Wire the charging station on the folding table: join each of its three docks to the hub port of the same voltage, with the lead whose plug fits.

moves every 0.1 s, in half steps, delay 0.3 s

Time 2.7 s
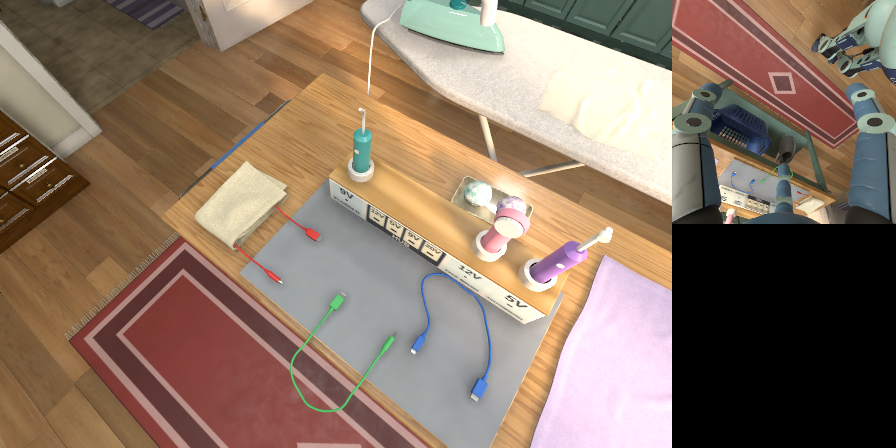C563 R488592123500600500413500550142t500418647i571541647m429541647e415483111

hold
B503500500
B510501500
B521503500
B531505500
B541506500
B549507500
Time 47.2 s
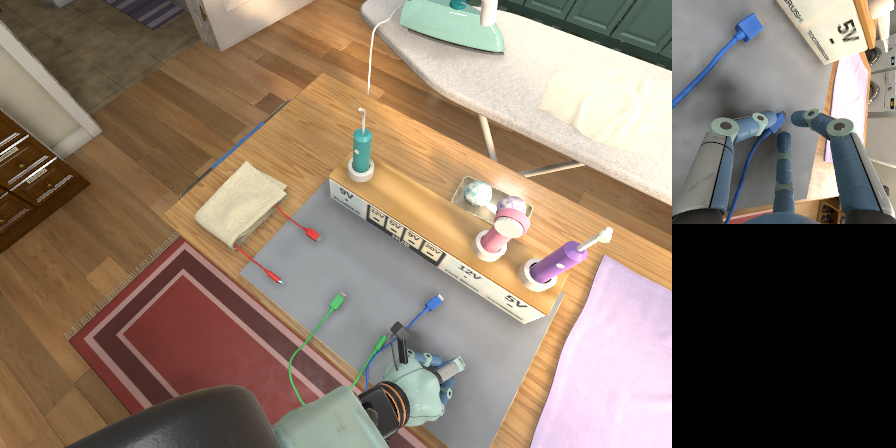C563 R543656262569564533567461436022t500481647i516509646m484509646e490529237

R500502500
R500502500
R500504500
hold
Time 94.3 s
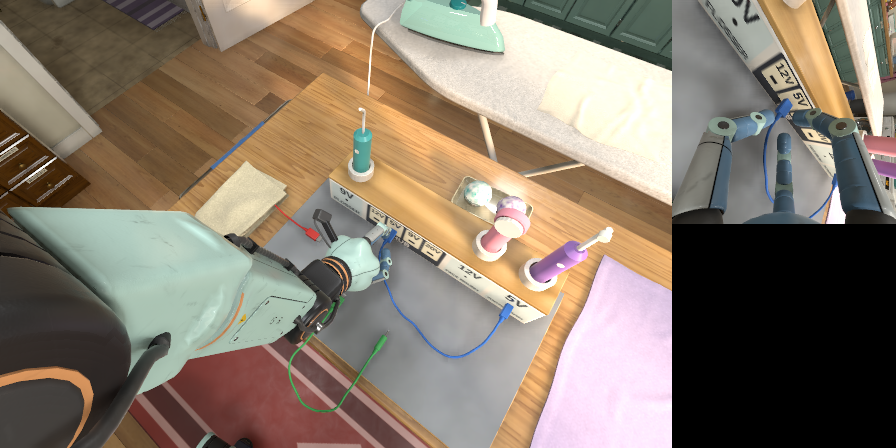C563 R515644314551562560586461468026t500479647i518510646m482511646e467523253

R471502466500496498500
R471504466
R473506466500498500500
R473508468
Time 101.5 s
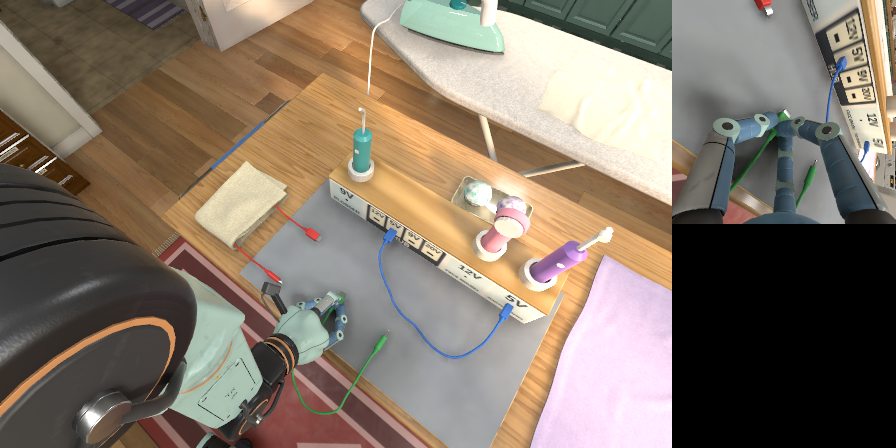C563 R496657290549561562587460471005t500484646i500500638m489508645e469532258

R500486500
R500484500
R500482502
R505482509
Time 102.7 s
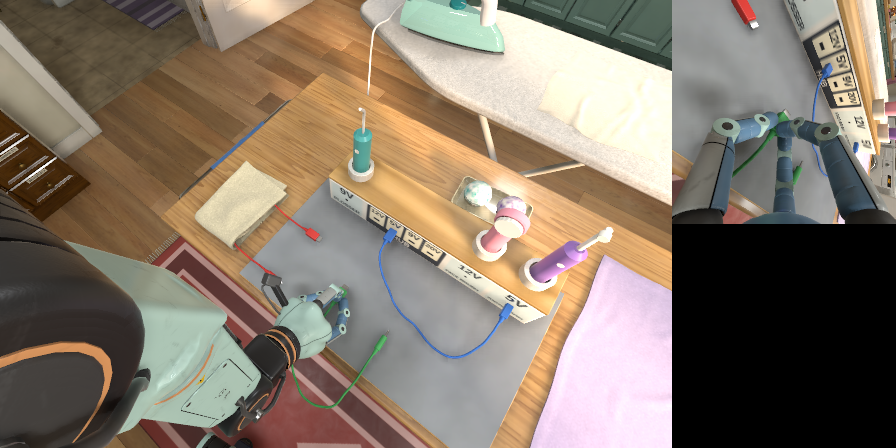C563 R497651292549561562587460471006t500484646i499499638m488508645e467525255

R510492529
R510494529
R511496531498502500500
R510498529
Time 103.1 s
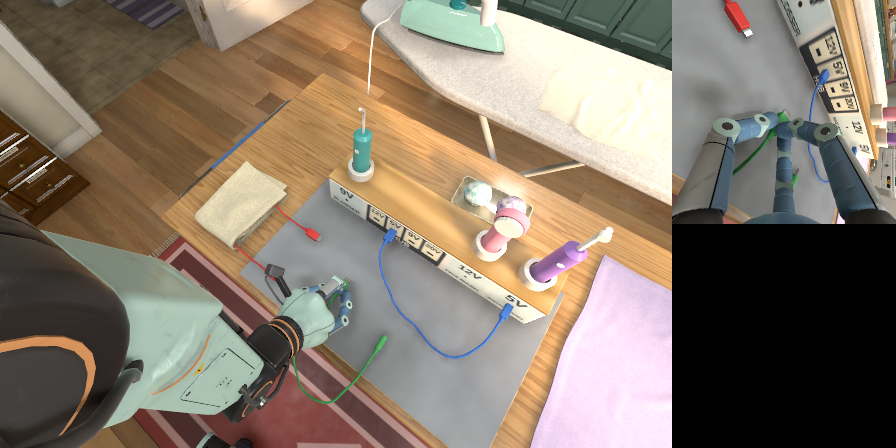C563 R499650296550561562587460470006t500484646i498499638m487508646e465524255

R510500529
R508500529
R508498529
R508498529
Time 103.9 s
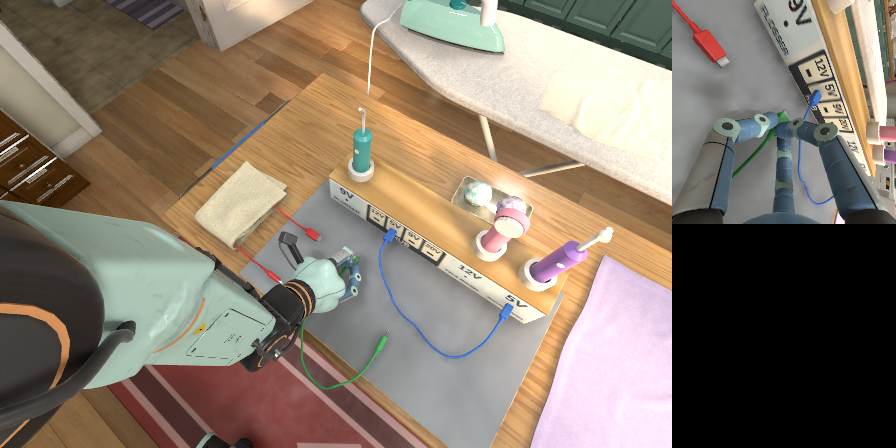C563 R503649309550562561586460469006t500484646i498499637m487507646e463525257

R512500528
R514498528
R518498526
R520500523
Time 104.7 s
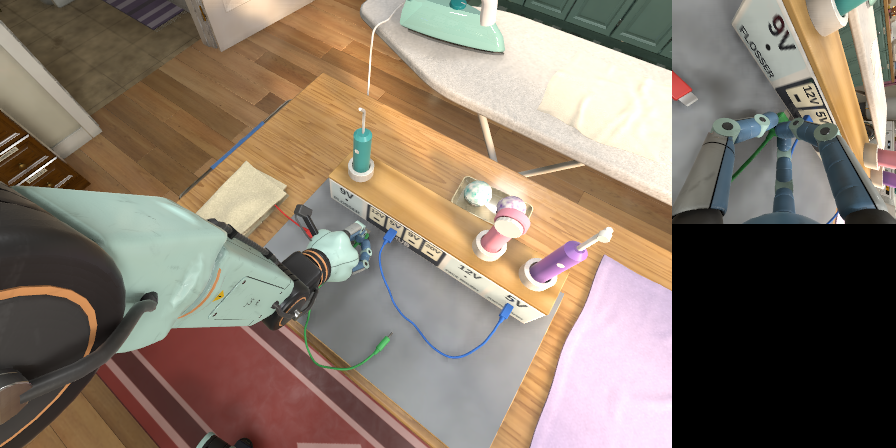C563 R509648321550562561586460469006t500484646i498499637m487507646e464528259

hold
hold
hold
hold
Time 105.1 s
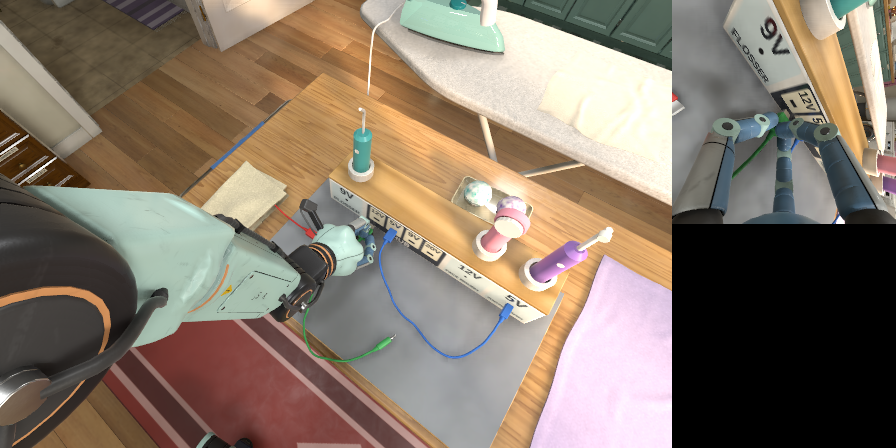C563 R510648323550562561586460469006t500484646i498499637m487507646e464528259

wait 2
R500500502
R503500506
R503500506
R503500506
R505498507
R505498507
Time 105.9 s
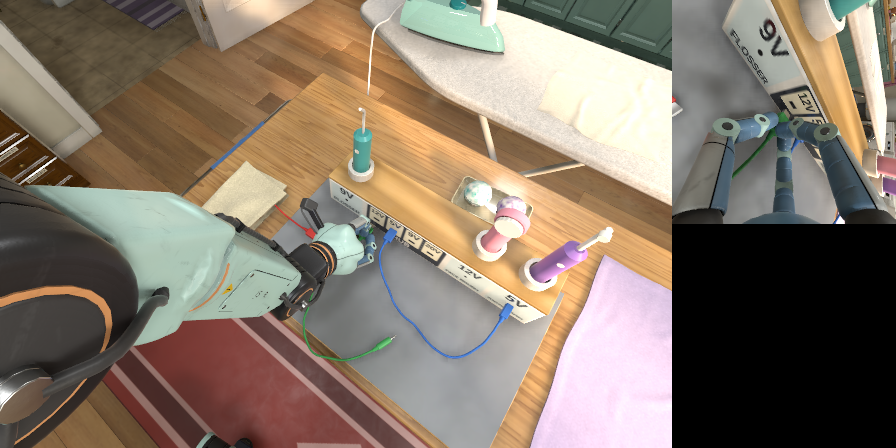C563 R510648324550562561586460470006t500484646i498499637m487507646e464528259

R505500505
R503500506
hold
hold
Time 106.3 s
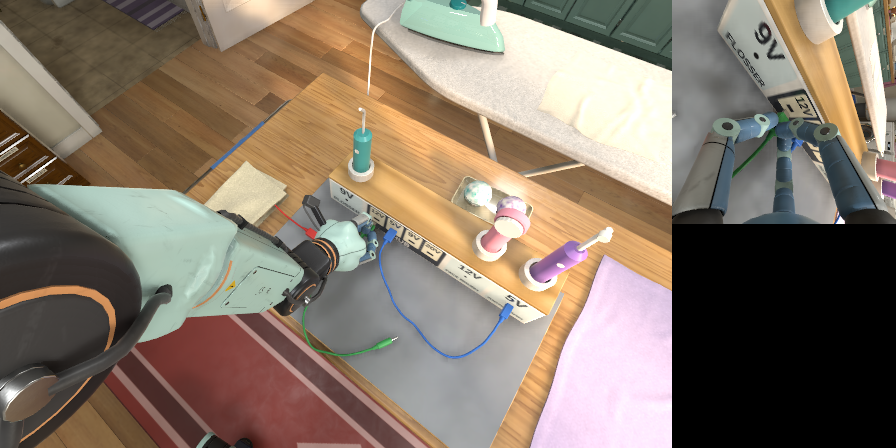C563 R511648325550562561586460469006t500484646i498499637m487507646e464529259

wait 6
Rt500520489i495497496m516480486
R500498502t500521488i494496495m517480485
R503498504
R503500504
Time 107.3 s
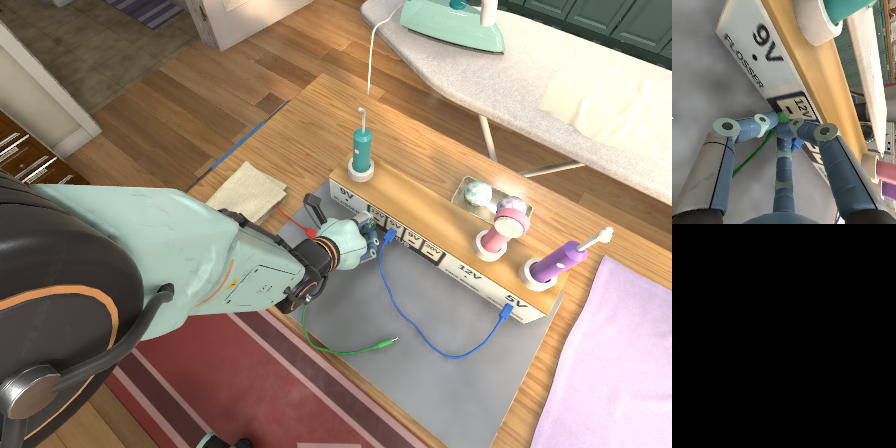C563 R512648325550562561586460469007t500484646i498499637m487507646e464529259

R501500504
R501500504
hold
hold
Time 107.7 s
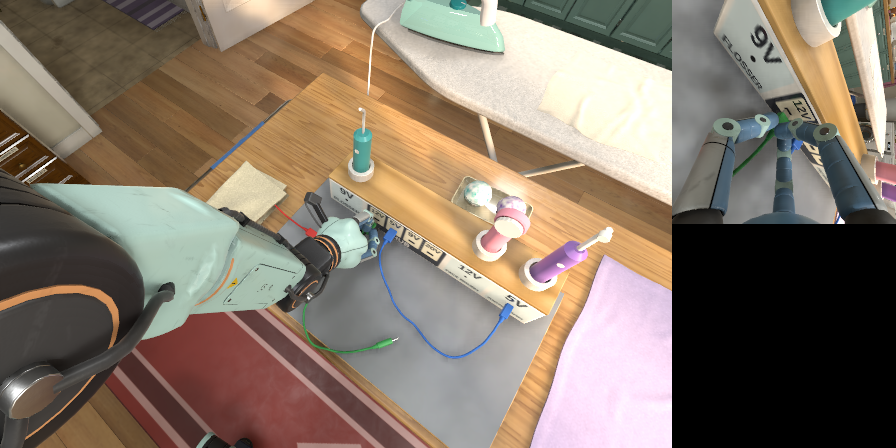C563 R512648326550562561586460469007t500484645i497498637m487508646e464529259

R502500502i496497496m518479484
hold
R502500502
R504500501
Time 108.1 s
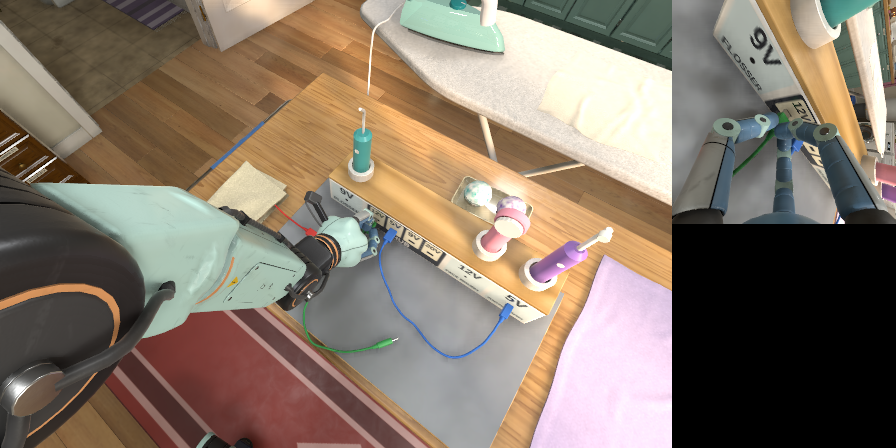C563 R512648327550562561586460469007t500484645i497498636m487507646e464529259

hold
R503500504t500519489i497498498
R503500504
R505502503
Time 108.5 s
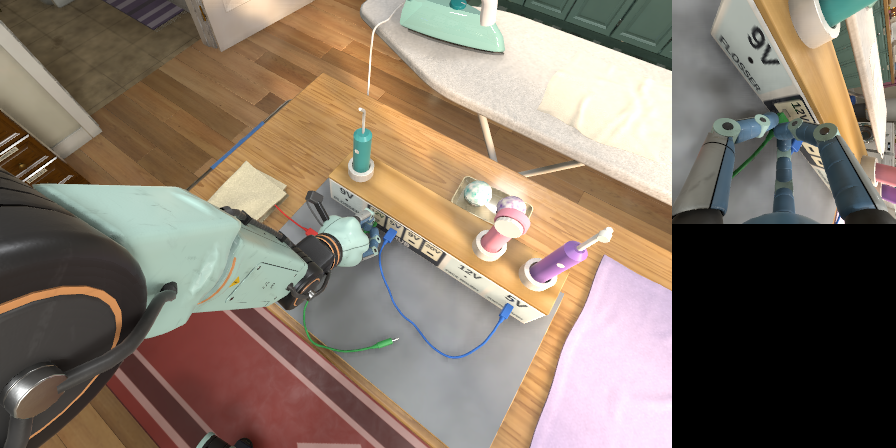C563 R513648327550562561586460470007t500484645i497498636m487507646e464529259

R505502503t500520488i497499498
R503500506
R503500506
hold
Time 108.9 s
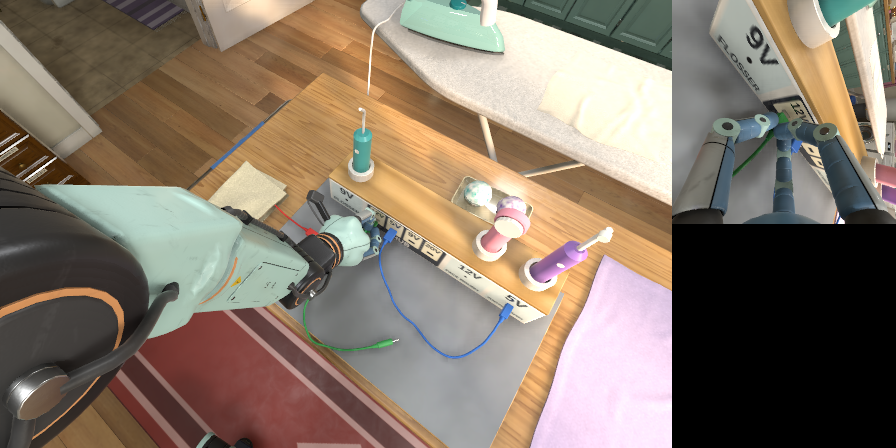C563 R513648327550562561586460470007t500484645i497498636m487507646e464530259

R503500506
R505500507t500519489i498499499
hold
R505502507502500500500
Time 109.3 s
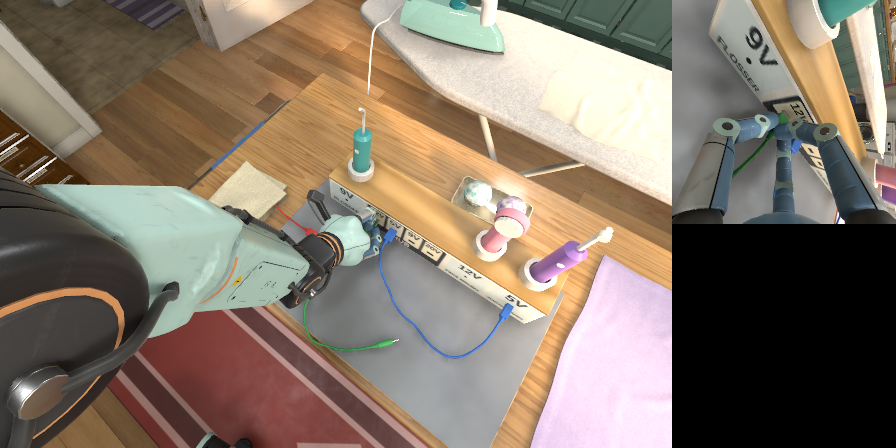C563 R513648327550562560586460470007t500484645i497498635m487507646e464529259

hold
R500500500500500500500i499500500
hold
R500502502
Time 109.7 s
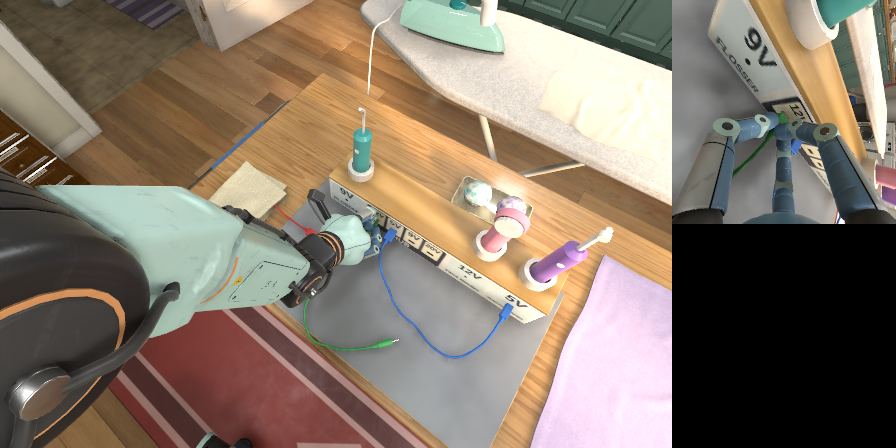C563 R513648327550562561586460469007t500484645i497498635m487507646e465530259

hold
hold
hold
hold
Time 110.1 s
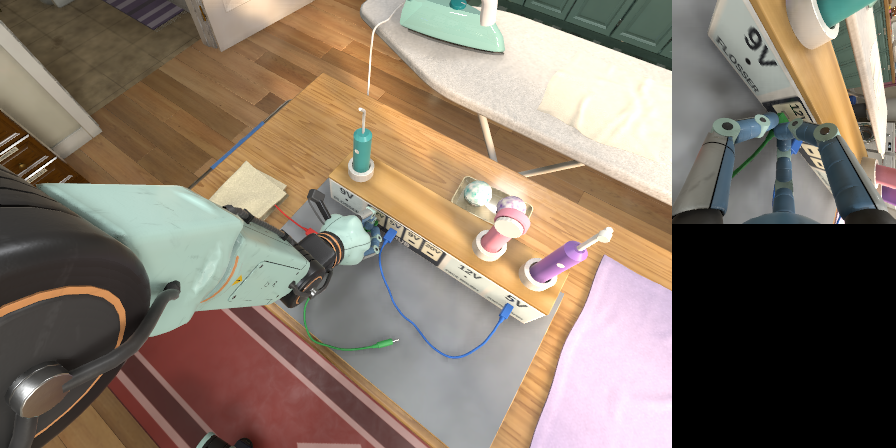C563 R513648327550562561586460469007t500484645i497498636m487507646e464530259

hold
R503500504
hold
R503500506t499520489i499501501
R505500505
R505500505
R505502507
R505502509
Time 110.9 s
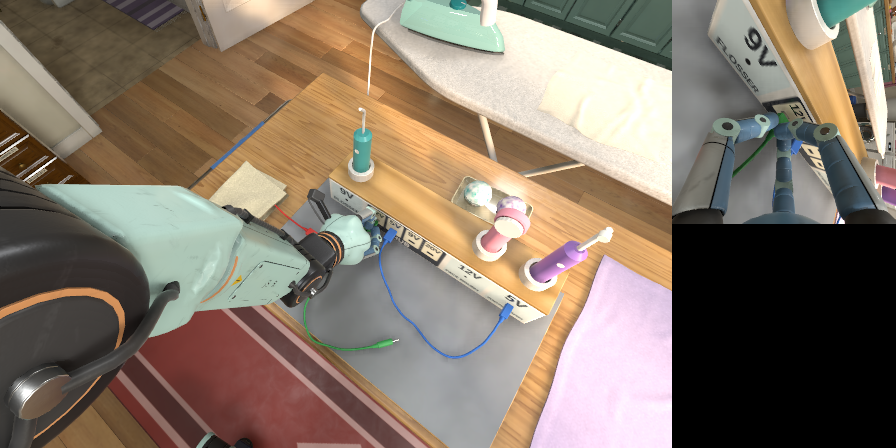C563 R513648327550562560587460470007t500484645i497499636m487507646e464530259

hold
R507502509
hold
R507502509
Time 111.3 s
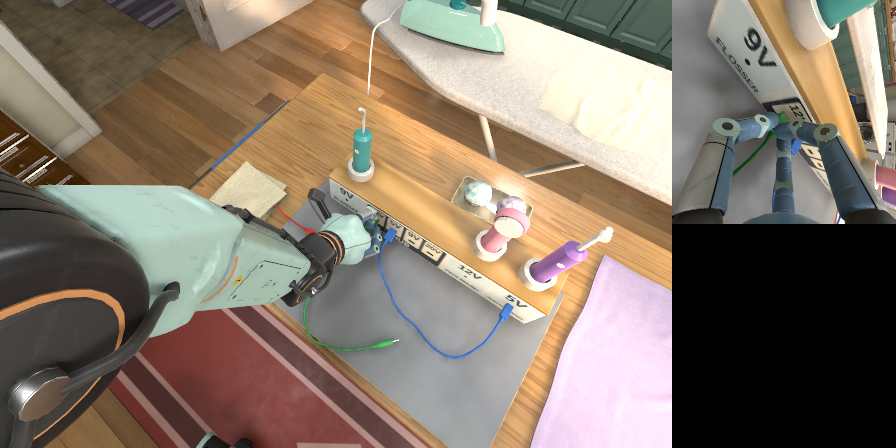C563 R513648328550562560587460470007t500484645i497499637m487507646e465530259

R507500509
hold
R505500509
hold
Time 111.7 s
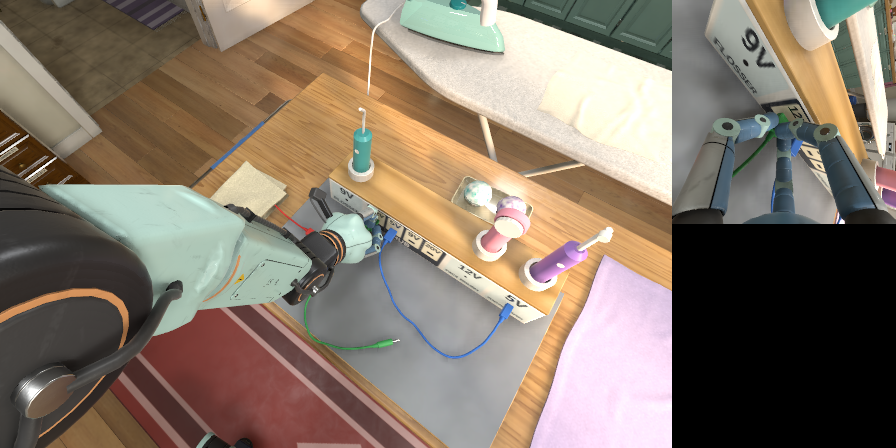C563 R514648328550562560587460470007t500484645i497499637m487507646e465530259

hold
R508500511
hold
R508500511t499520489i500499500
R508500513
hold
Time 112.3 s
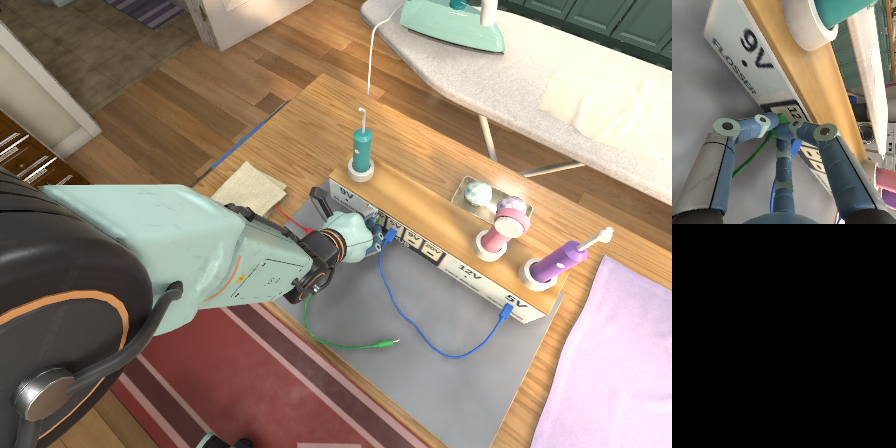C563 R514648328550563560587460470007t500484645i497499637m487507646e465530259

R508502513
hold
Rt499519489
R508500513
hold
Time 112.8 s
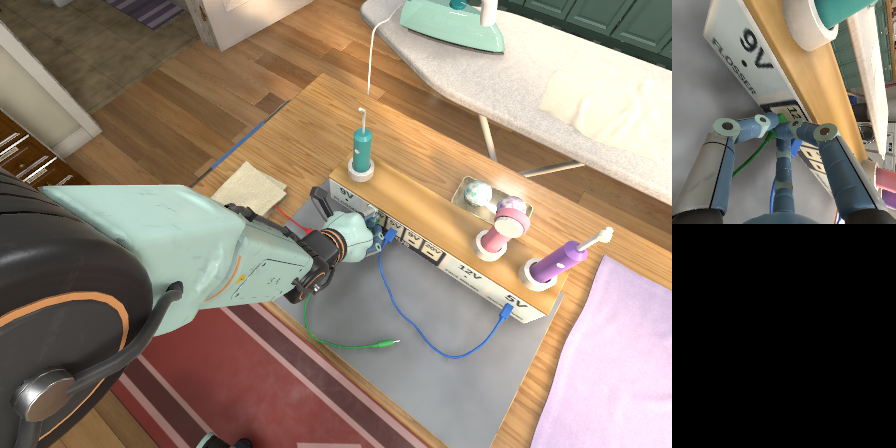C563 R514648328550563560587460470007t500484645i497499637m487507645e465530259

R506500511
R505500507
R503500506
R501500504
R500500502
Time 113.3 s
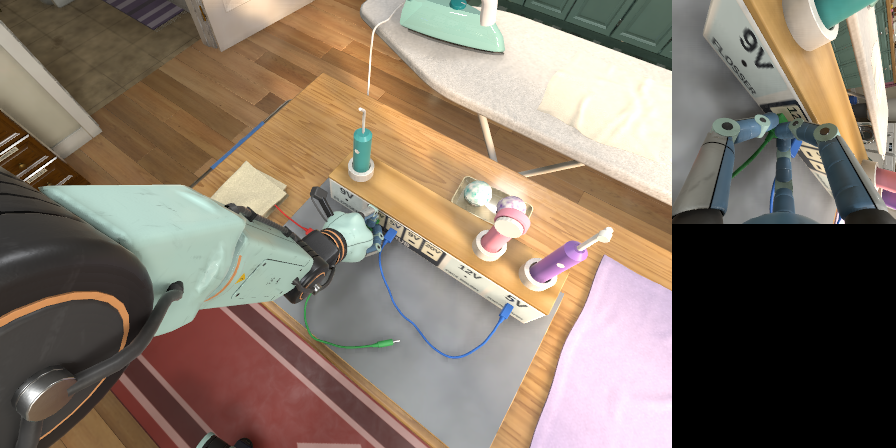C563 R514648328550563560587460470007t500484645i497499637m487507645e465530259

R500500502502500500500
hold
Rt499519489i498498498m519480483
hold
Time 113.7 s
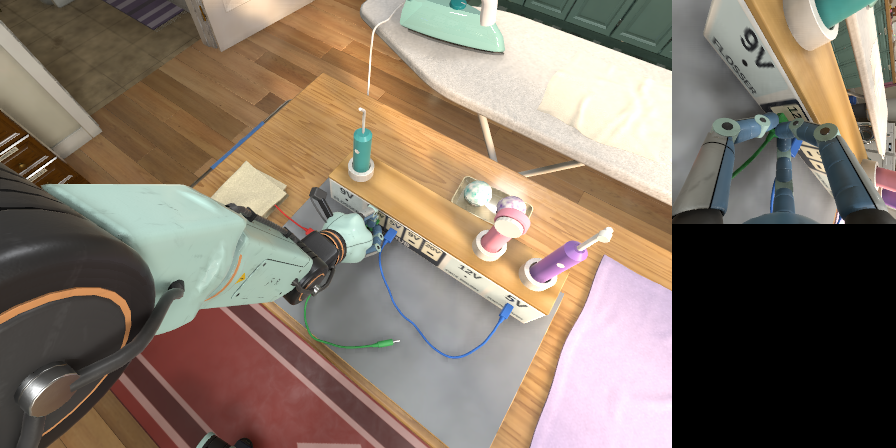C563 R514648328550562560587460470006t500484645i498499637m487507645e465530259

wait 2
Rt499519490m519479484
R498500500
hold
R498500500t499520488
R498500498t499520489
Rt499520488
Rt499520489m519479483
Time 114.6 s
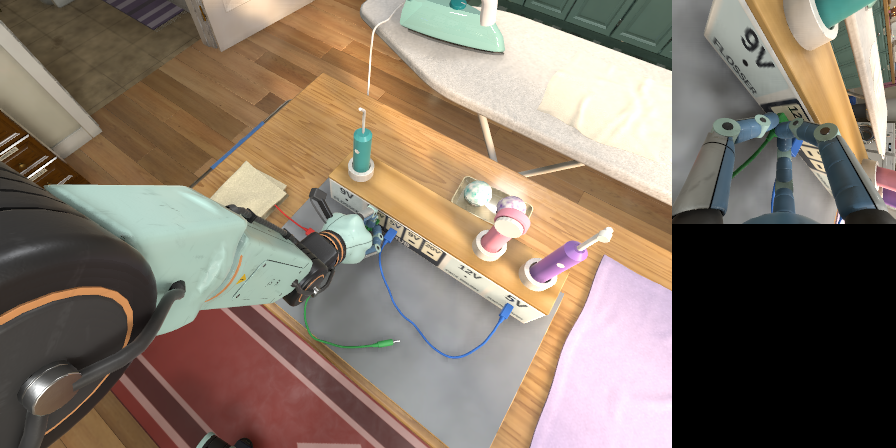C563 R514648328550562561587460469006t500485645i498499637m487508646e465530259

R498498498t499519489
Rt499519489
R500500500t499520489
Rt499520489
Rt499519489
Rt499519489
Rt499519489
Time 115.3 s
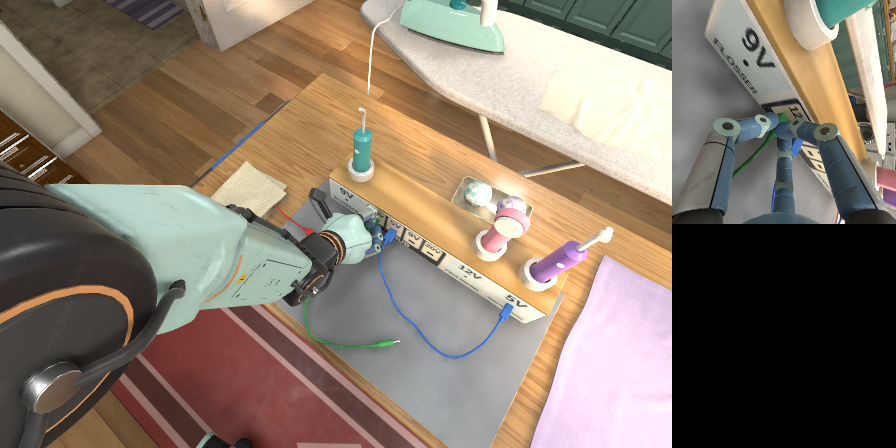C563 R514648328550562561587460469006t500485645i498499637m487508645e465530259

Rt499519489
Rt499515492i498499499m517487488
R500498500t500505498i499500500m505494497
Rt500499500i501500500m499500500
R498498498t500497500i503501500m497501500
R495498497m498500500
R493498493
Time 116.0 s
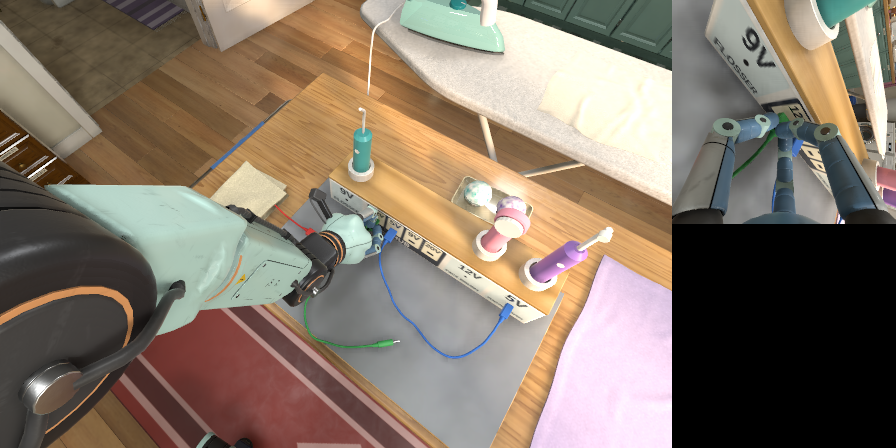C563 R514648328550562561587460469007t500484645i498499637m487509646e465530259

R492494487
R485482478t500502500
R478472473i502501501
R483478480t500500501i510506505m499500500
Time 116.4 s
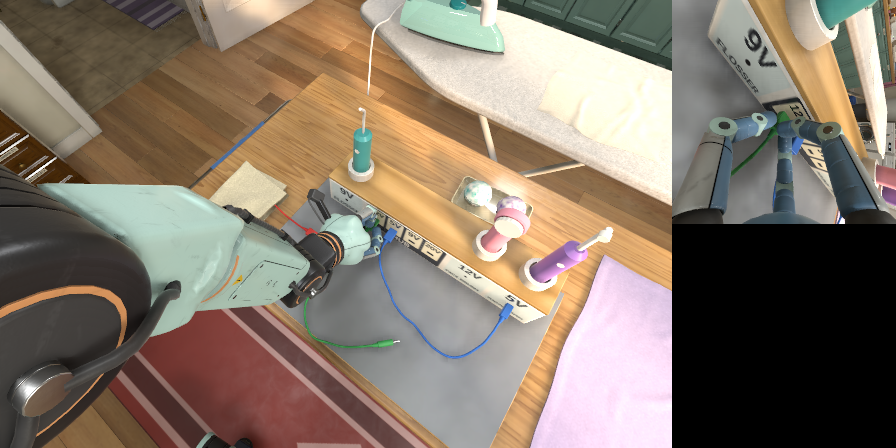C563 R513648327550562561587460469009t500482645i501500637m485510646e464529259

Rt500498501i513508507
Rt500497501i512507507m498501500
Ri509505505
R501500496
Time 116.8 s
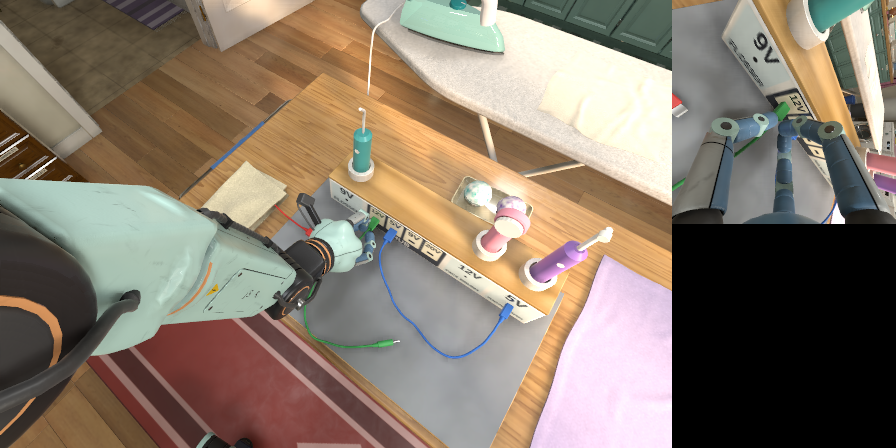C563 R509643322550562561587460469012t500483646i506503640m484509646e462524257

R501500478i503502501
R502498461
R503496451
R502494449
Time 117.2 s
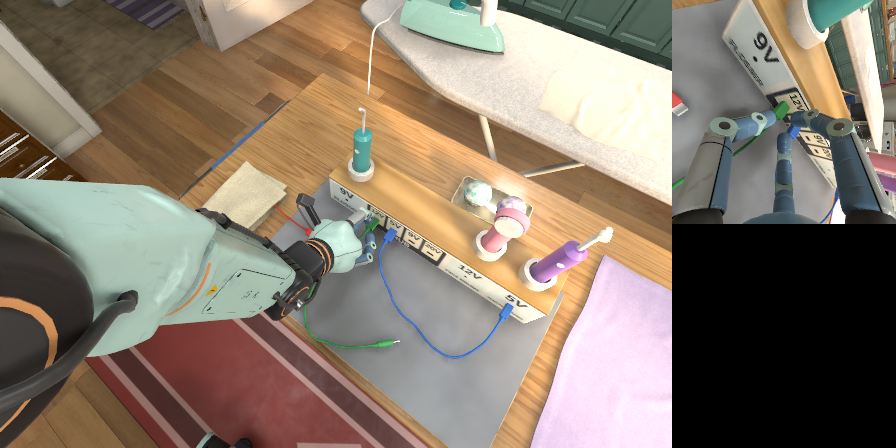C563 R509644322550562561587460469023t500480646i516509646m483510646e463523256

R500496449
R501498451
R504500449
R506504448500502500500
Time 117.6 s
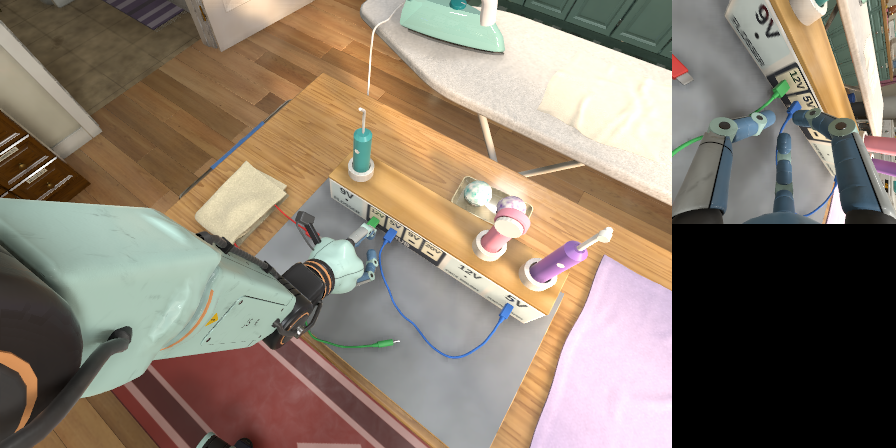C563 R510643311550562561587460469024t500480646i517510646m482510646e465520252

R507506450
R507506452500502500500
R509504450500504500500
R509504450
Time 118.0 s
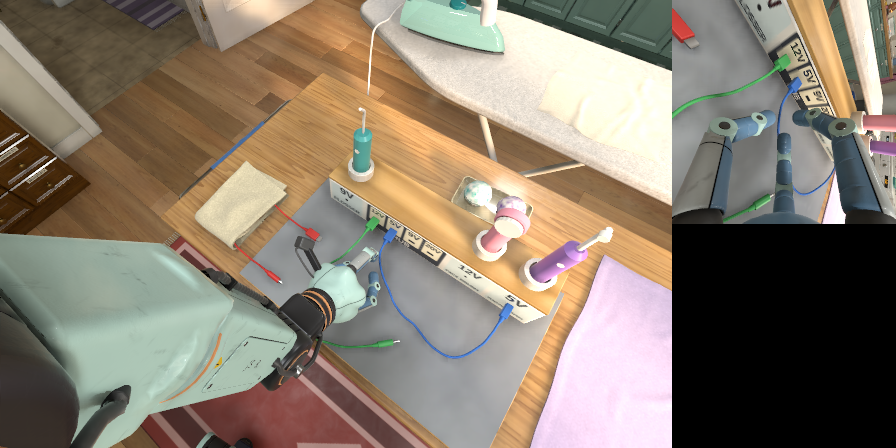C563 R510643300550562561586460469024t500480646i517510646m482510646e469519249

R507504450500502500500
R507504450500504500500
R507506450
R507508450500502500500
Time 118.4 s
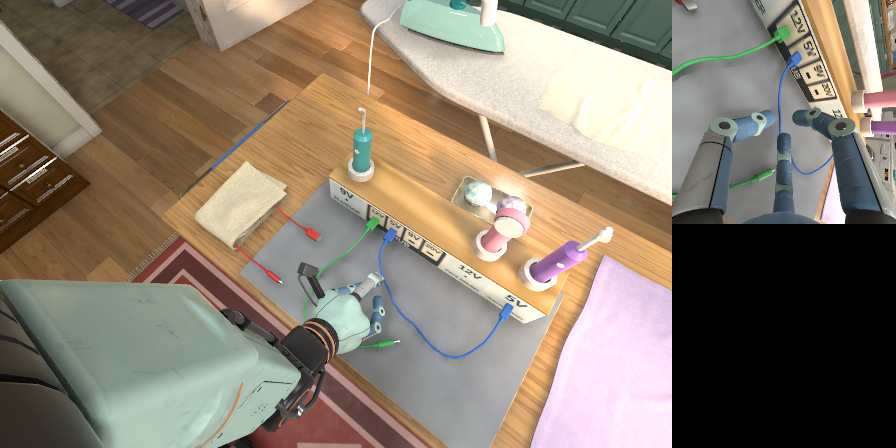C563 R512644289551562560586461467024t500480646i517510646m482510646e473519245

R505510451
R501512451
R499514452t500504498i496498498m504497498
R497514456t500500501i501500500m499500500
